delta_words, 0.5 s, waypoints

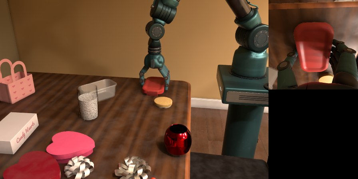R 85 481 1140, 0 100 0, 98 0 -20, 97, tips 0 -56 147, 35 59 148, 12 59 148, -12 59 148, -35 59 148. Camera 508, -1 41 91, 100 2 0

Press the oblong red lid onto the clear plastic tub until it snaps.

R down 1 tipaway 0 open 6t500497497i500500498m500500498r500500498l500500498
